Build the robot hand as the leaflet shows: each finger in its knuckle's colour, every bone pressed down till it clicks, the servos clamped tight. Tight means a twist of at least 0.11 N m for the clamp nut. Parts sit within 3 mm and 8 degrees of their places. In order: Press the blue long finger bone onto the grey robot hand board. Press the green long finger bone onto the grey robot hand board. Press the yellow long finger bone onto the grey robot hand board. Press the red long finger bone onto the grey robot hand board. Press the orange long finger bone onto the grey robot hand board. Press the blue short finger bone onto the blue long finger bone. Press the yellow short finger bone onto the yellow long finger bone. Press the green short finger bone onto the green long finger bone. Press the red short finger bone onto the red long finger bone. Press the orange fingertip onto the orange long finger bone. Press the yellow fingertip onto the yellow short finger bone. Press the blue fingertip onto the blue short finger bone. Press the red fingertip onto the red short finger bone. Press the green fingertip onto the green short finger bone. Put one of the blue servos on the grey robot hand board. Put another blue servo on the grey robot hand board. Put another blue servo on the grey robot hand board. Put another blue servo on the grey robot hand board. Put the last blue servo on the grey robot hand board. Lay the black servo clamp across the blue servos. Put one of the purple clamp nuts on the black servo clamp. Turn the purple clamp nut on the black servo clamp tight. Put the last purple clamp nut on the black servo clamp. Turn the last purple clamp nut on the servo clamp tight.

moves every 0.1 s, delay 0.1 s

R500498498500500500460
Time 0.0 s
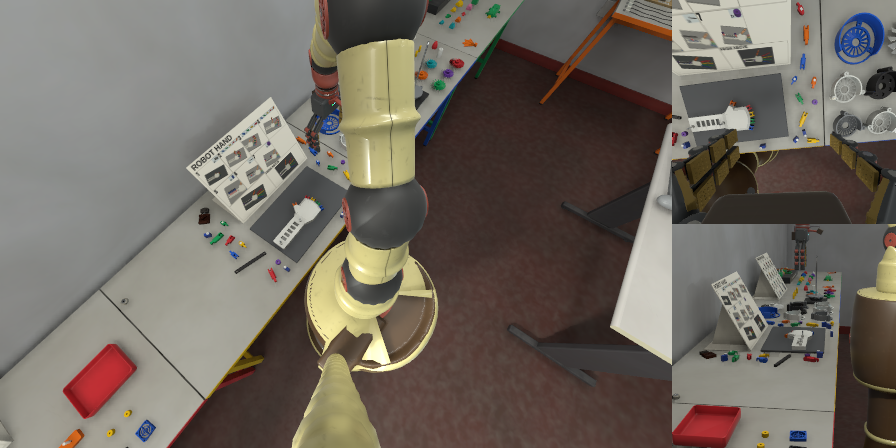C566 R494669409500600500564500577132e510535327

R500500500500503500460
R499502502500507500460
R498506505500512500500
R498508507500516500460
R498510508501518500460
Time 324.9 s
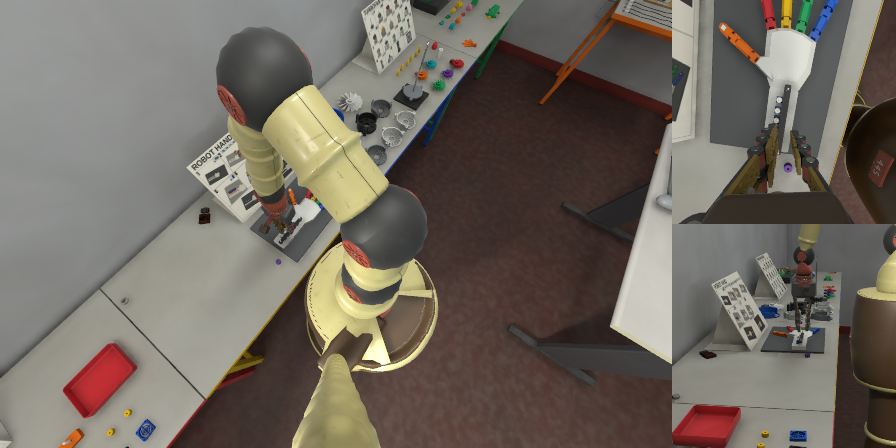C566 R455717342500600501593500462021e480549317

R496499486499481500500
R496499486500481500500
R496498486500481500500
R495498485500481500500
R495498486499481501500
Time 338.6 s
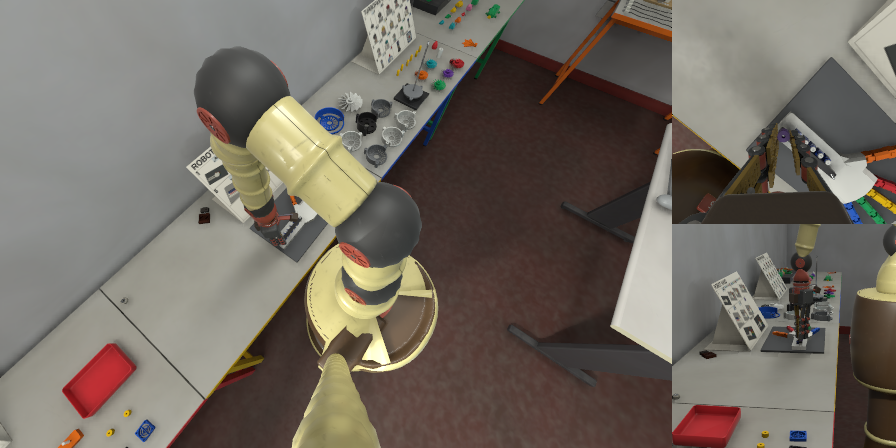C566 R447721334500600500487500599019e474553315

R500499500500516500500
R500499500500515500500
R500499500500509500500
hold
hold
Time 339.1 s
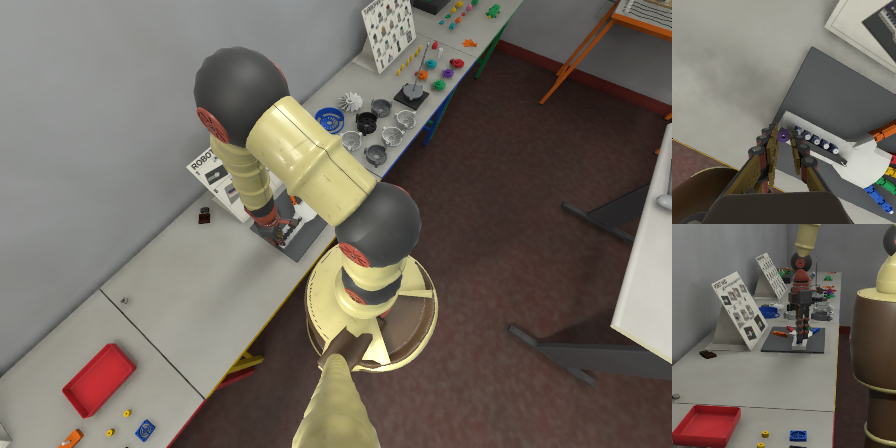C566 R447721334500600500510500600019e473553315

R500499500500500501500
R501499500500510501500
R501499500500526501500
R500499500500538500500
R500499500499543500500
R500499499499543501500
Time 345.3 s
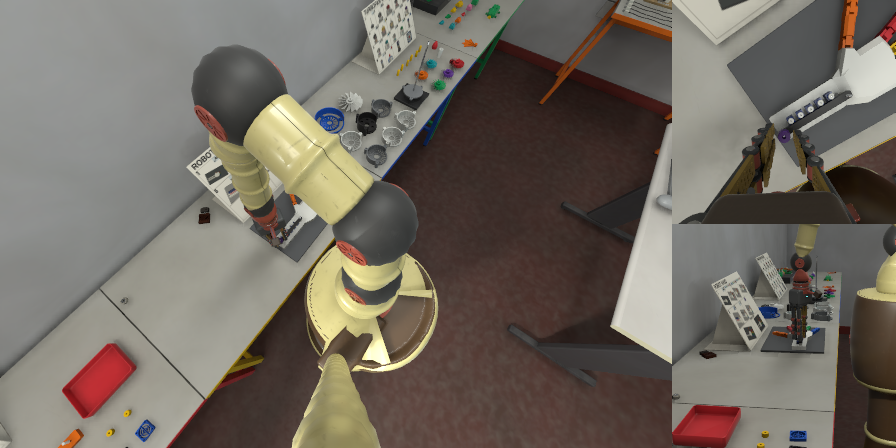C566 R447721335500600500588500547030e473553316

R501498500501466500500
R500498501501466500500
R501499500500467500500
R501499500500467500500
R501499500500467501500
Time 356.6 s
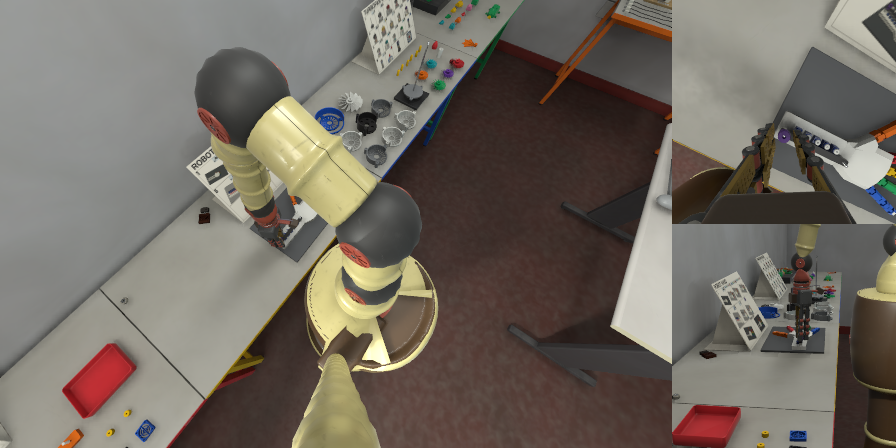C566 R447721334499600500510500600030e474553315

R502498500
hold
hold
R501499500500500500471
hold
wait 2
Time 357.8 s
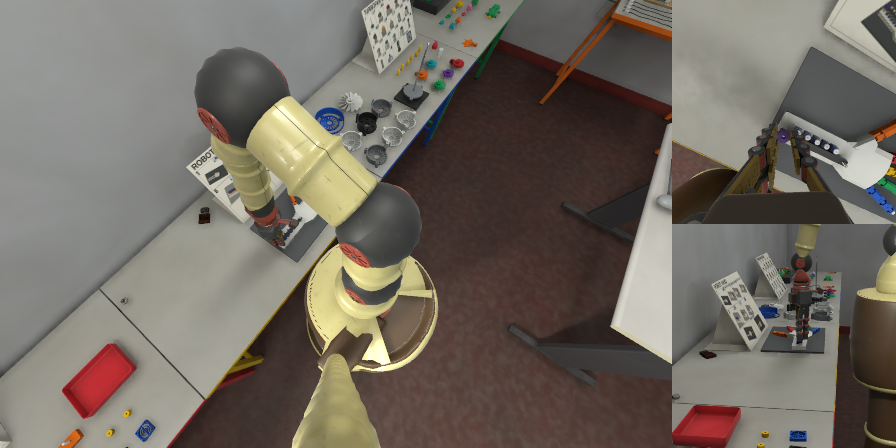C566 R447721334500600500510500599019e474553315

hold
R502499500
hold
hold
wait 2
R501498500
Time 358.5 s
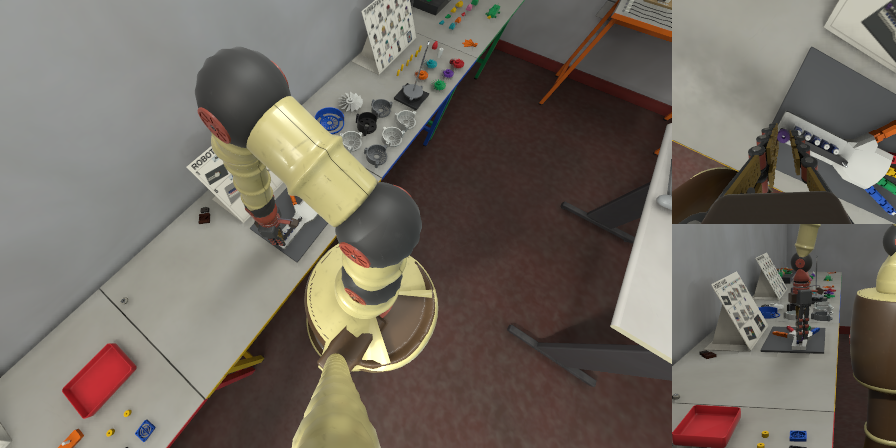C566 R447721334499600500510500599019e474553315

hold
hold
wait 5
R501498500500504500500
R502498500500518500500
R502498500500533500500
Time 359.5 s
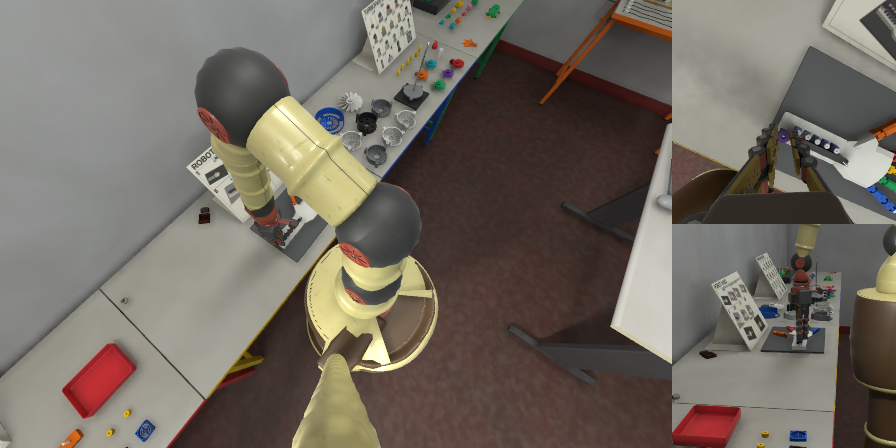C566 R447721334500600500514500599019e474553315

R502498500500542500500
R502498500500543500500
R501498500500543500500
R501498500500543500500
R501498500500543501500
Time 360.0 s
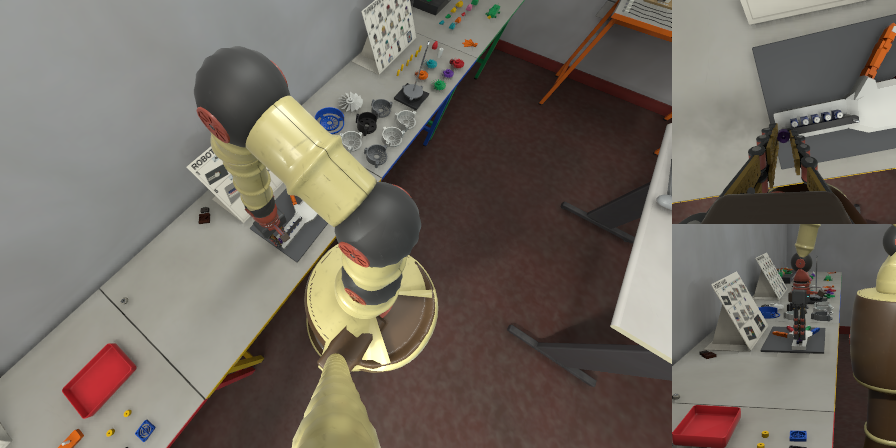C566 R448721335500600500576500565019e474553315

R501498500500543501500
R501498500500543500500
R501498500499543500500
R501498500499543500500
R501498500500543500500
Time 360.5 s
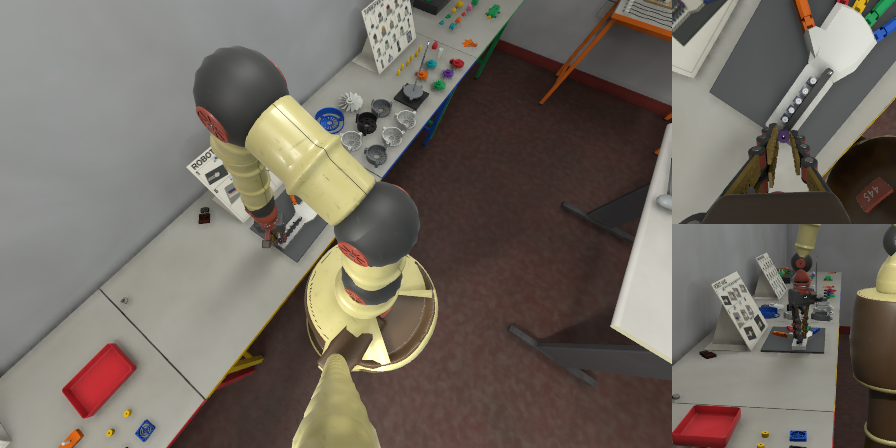C566 R448721334500600500600500496019e473553315

R501498500501543500500
R501498500500542500500
R501499500500543501500
R501499500500543501500
R501498500500543500500
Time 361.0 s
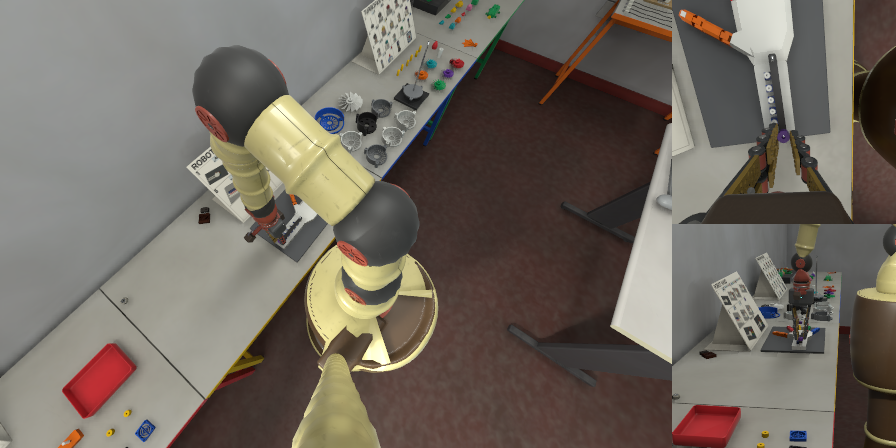C566 R448722334500600500571500429019e473553315

R501498500500543500500
R501498500500543500500
R501498500500542500500
R501498500500539500500
R501498500500525500500
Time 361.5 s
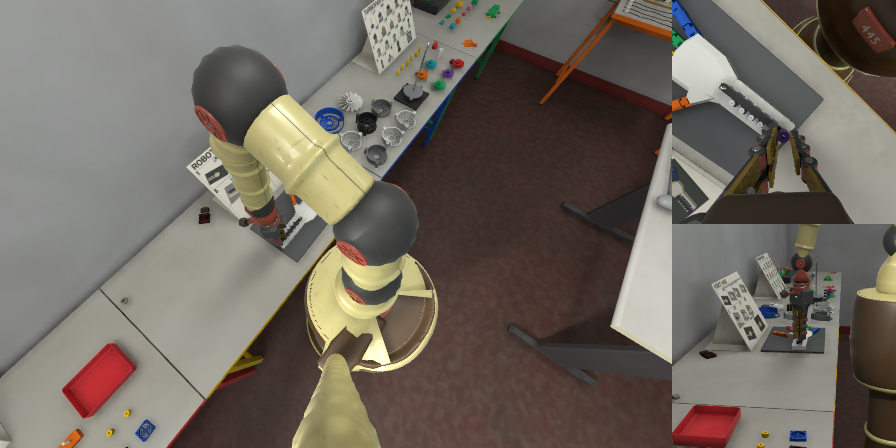C566 R448722334500600500505500400019e473553315

hold
hold
R501499500500500500515
R501499500500500500511
hold
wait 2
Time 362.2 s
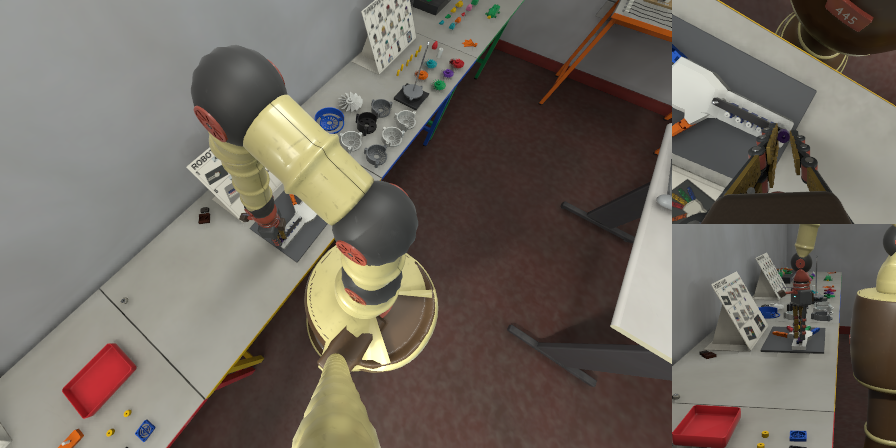C566 R448722334500600500489500401020e473553315

hold
hold
R502498500
hold
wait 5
R501499500500497500500
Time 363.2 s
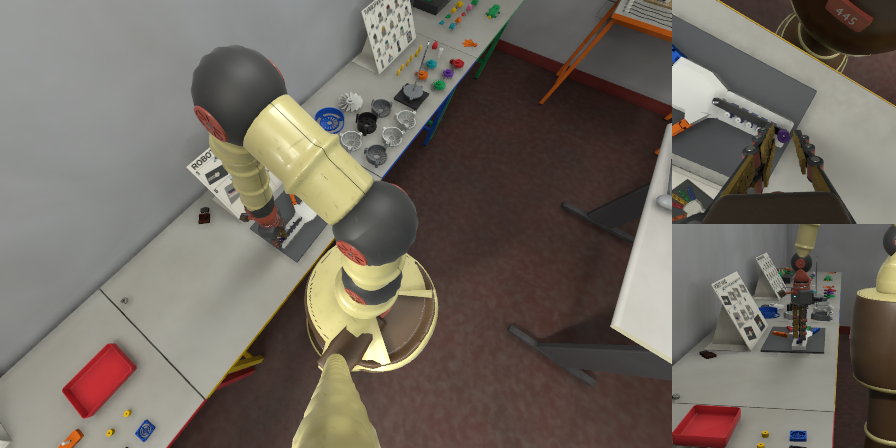C566 R448722334500600500490500401030e473553315

R501499500500486500500
R501499500500474500500
R501498500500468501500
R501498500500467501500
R501498501500467500500
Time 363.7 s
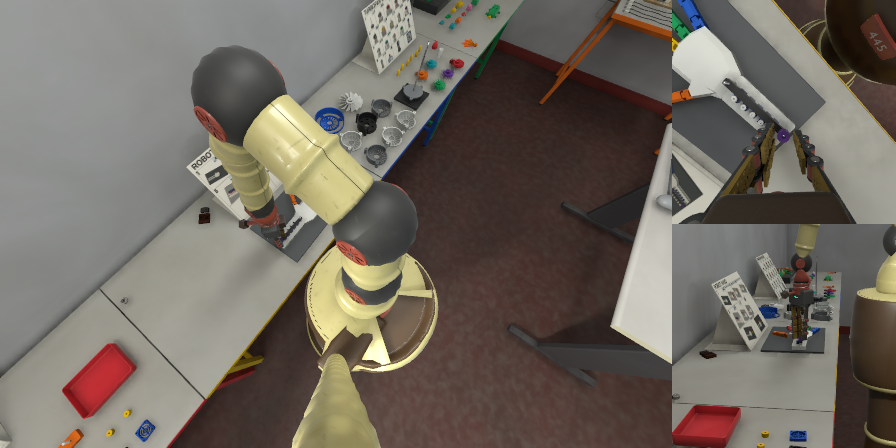C566 R448722334500600500524500403030e473553315

R501499501500466500500
R501499500500466500500
R501499500500467500500
R501498500500467500500
R501498500500467501500
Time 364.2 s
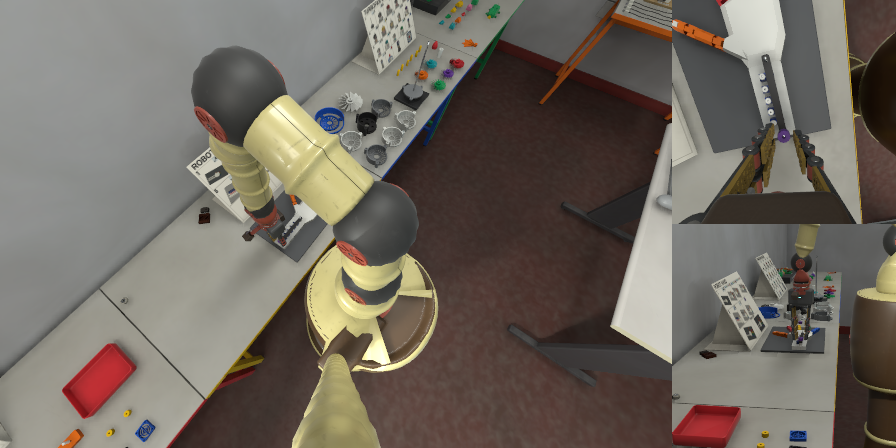C566 R448722334500600500574500433030e473553315

R502498500500467501500
R502499500500467500500
R501499501500467500500
R501499501500467500500
R501498501500467500500
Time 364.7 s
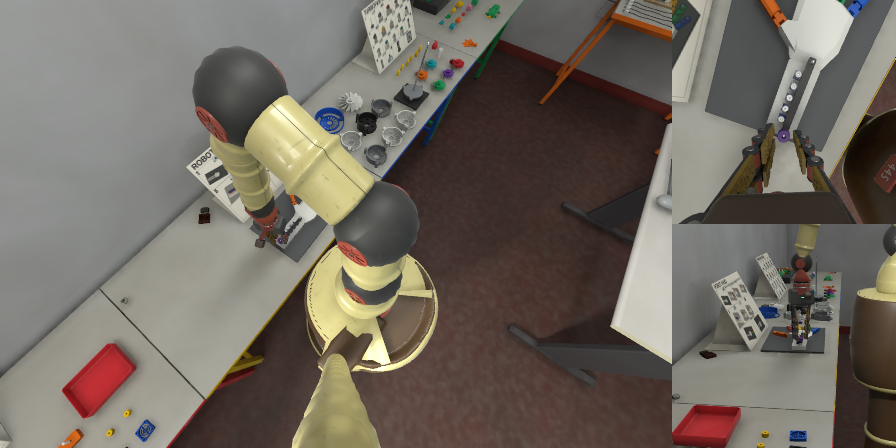C566 R448722334500600500599500484030e473553315

R501498500500467500500
R500498500500467501500
R501499500500467501500
R501499500500467500500
R502499500501467500500
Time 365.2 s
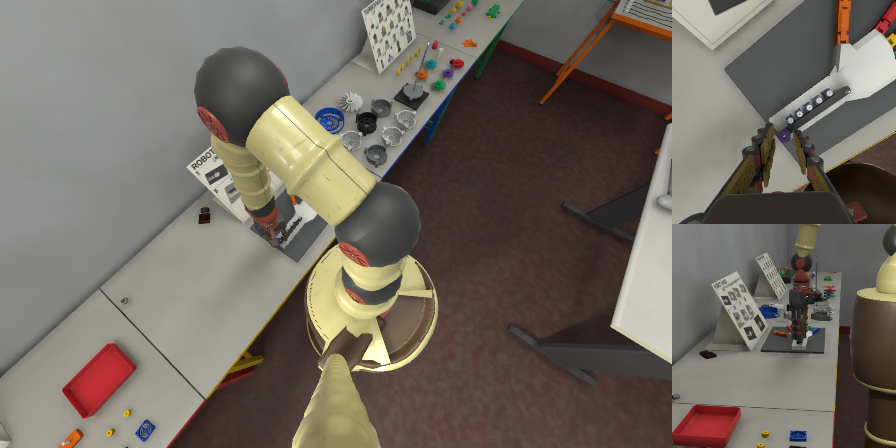C566 R447722334499600500591501541030e474553315

R501498500501467500500
R502498500500466500500
R501499500500466500500
R501499500500467500500
R501499500500467500500
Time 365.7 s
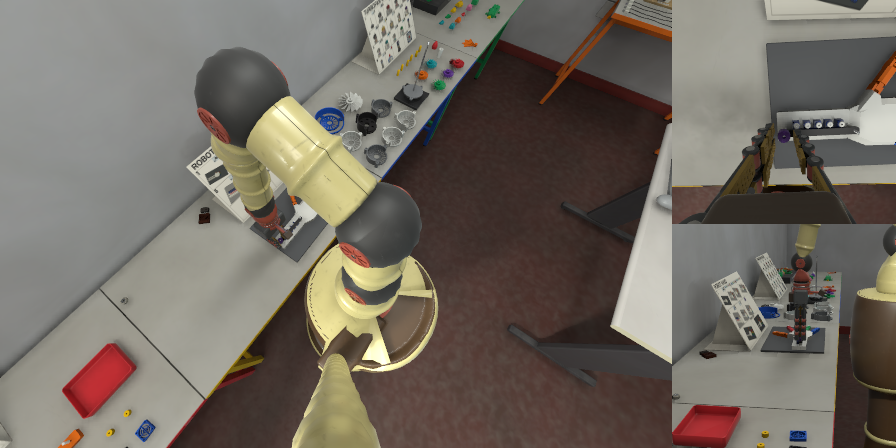C566 R447722334499600500553500585030e474553315

R501498500500467500500
R502499500500470500500
R502499500500481501500
hold
R501498500500499500500
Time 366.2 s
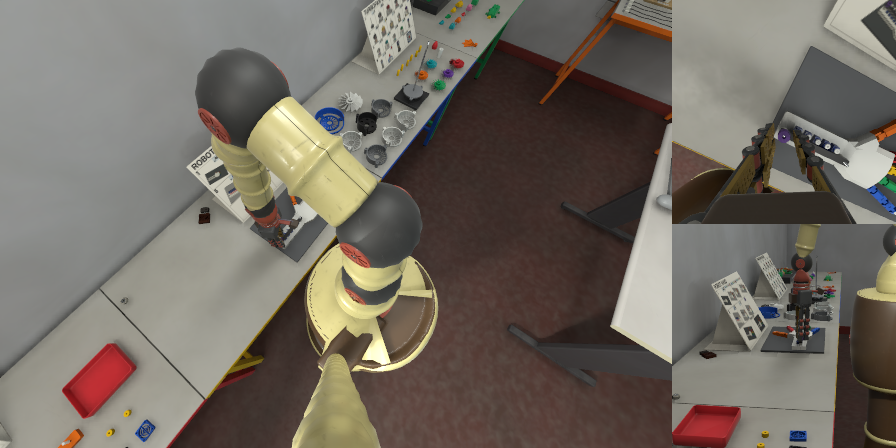C566 R447722334499600500510500599030e474553315

hold
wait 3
R502499500500500500471
hold
hold
hold
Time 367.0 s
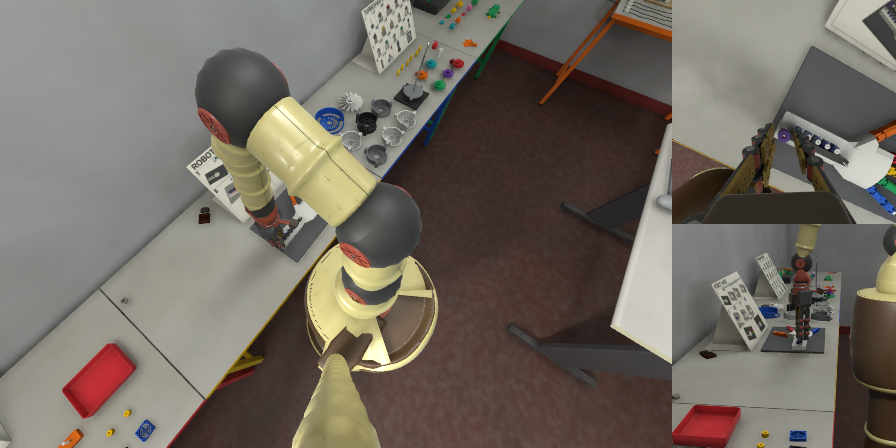C566 R447722334500600500510500599030e474553315

hold
hold
R501498500
hold
hold
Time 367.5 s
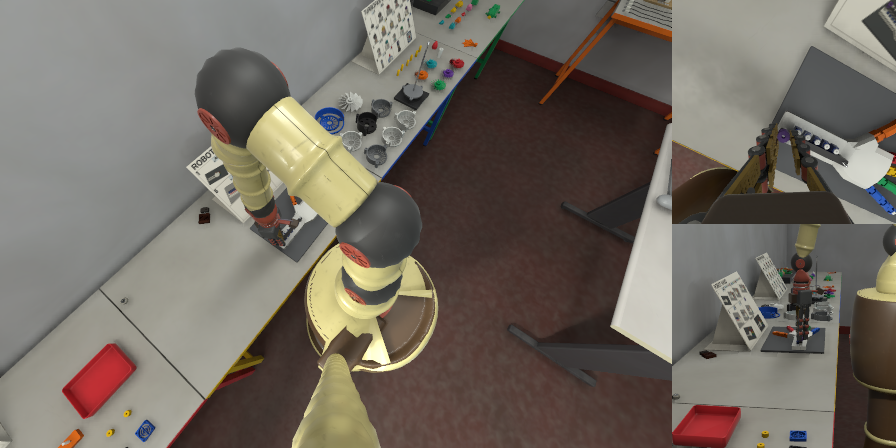C566 R448722334500600500510500599019e474553315

hold
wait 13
R501498500500504501500
R501498500500517501500
R501498500500531500500
R501498500500539500500
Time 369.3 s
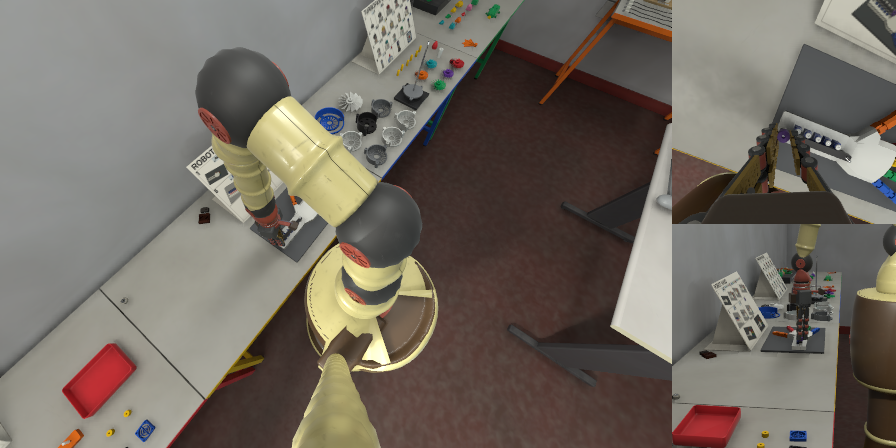C566 R447722334499600500525500597019e474553315

R501498500500540500500
R501498500500540500500
R501498500500540500500
R501498500500540501500
R501498500500540501500
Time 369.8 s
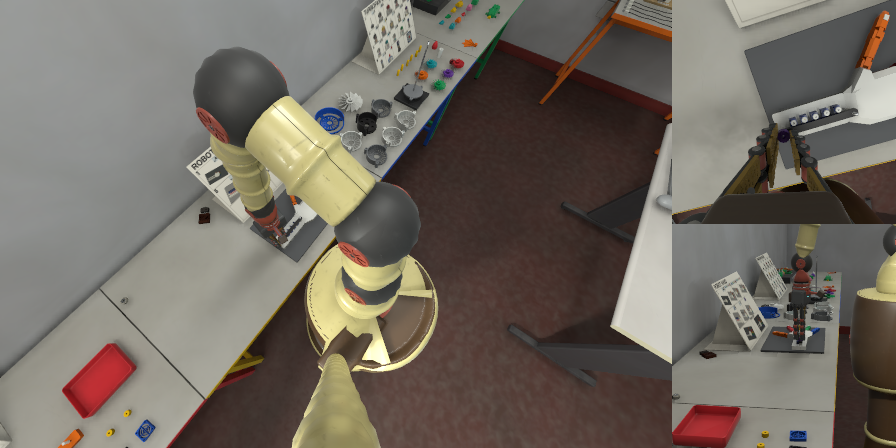C566 R448722334500600500581500558019e473553315

R501498500500540501500
R501498500499540500500
R501498500499540500500
R501498500500540500500
R501498500501540500500
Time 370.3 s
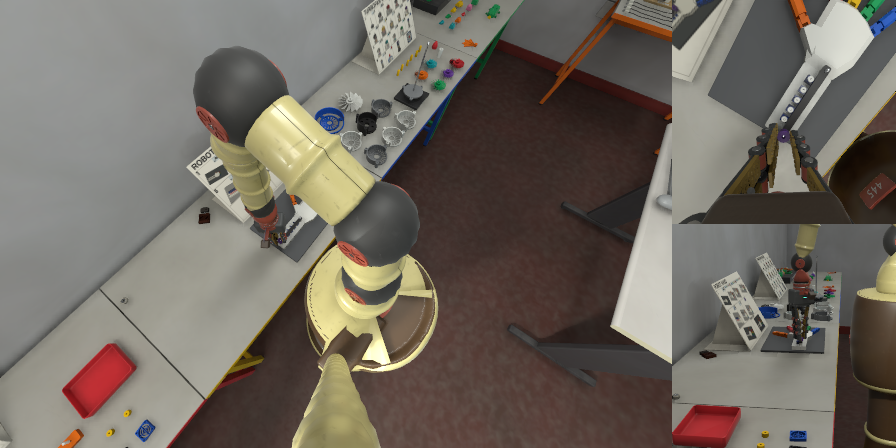C566 R448722334500600500600500492019e473553315

R501498500500540500500
R501498500500537501500
R501498500500523501500
hold
R501498500500501500500
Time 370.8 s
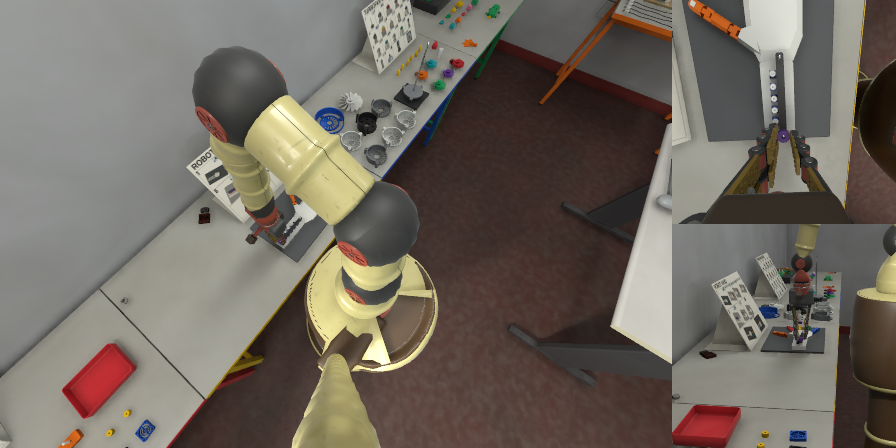C566 R448722334500600500581500441019e473553315

hold
hold
R501498500500500500514
R501498500500500500511
hold
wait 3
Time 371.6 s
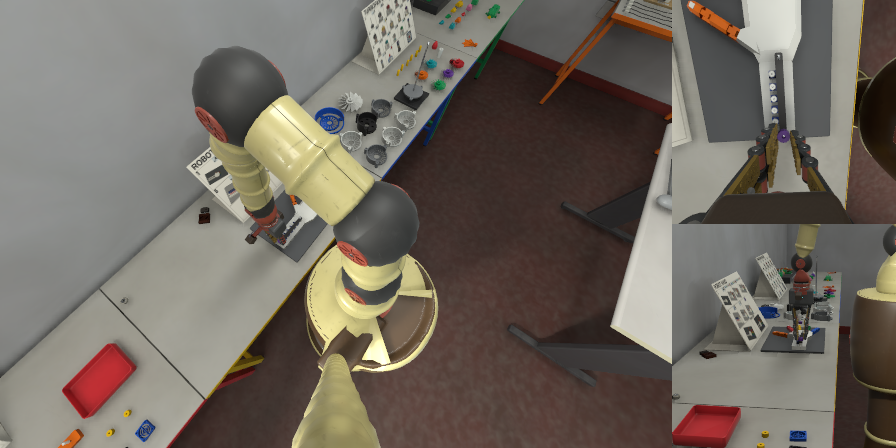C566 R448722334500600500581500441023e473553315

hold
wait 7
R501499500500500500471
hold
hold
hold
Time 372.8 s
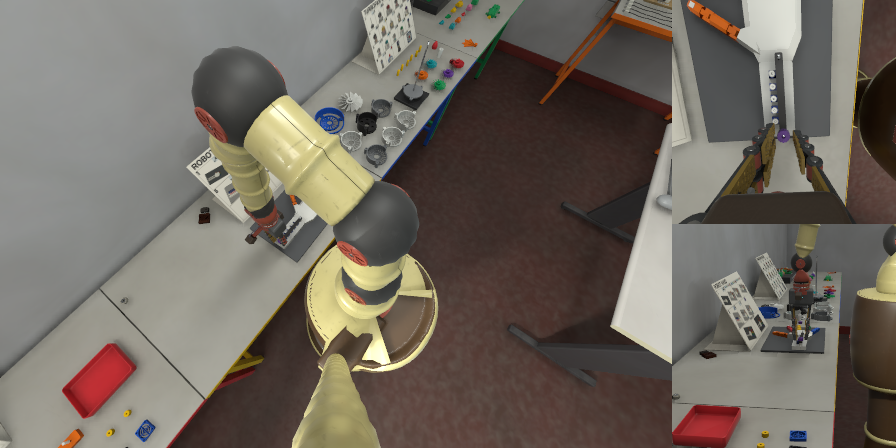C566 R448722334500600500581500441025e473553315

hold
hold
hold
hold
hold
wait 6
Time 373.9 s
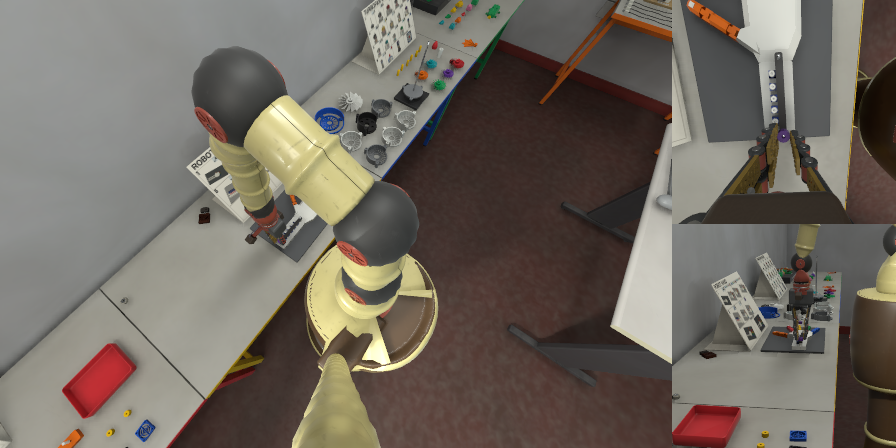C566 R448722334500600500581500441019e473553315

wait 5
R501498500500501501500
R501498500500507501500
R501498500500513500500
R501498500500516500500
R501498500500516500500
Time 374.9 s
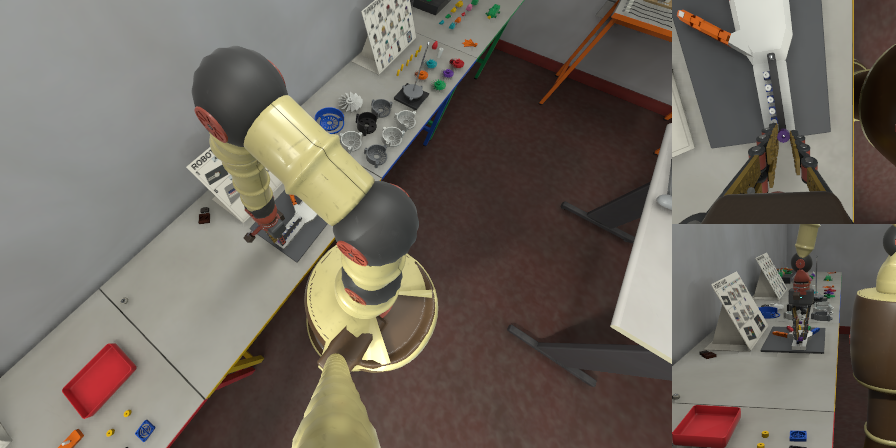C566 R448722334500600500573500432019e473553315

R501498500500517500500
R501498500500517500500
R501498500500517500500
R501498500500516500500
R501498500500516500500
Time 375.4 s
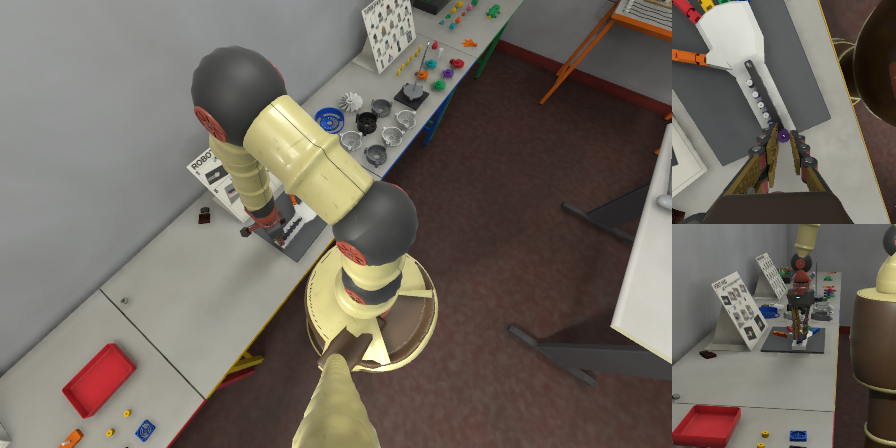C566 R448722334500600500551500414019e473553315

R502498500500517501500
R502498500500517501500
R502498500500516500500
R501498500500516499500
R501498500500517500500
